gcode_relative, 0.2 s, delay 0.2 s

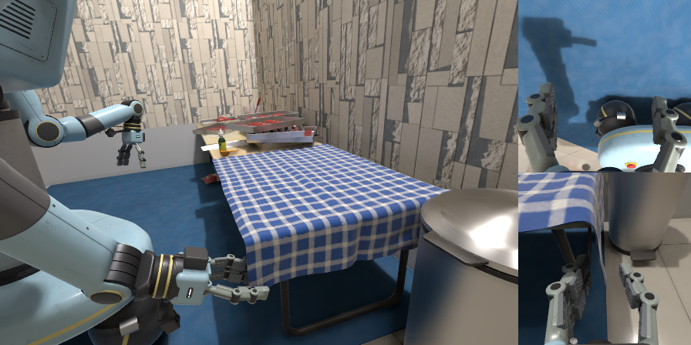R 155 -505 252, 65 -66 -37, -71 -70 0, 38. L 465 242 303, -24 0 -97, 0 -100 0, 104. Camera -158 -704 582, 82 47 -32, 48 -88 -7

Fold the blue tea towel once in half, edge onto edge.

T1 G91 G1 X0.2 Y0.4 Z0.1 A0.0 B0.0 C0.0 S1.1
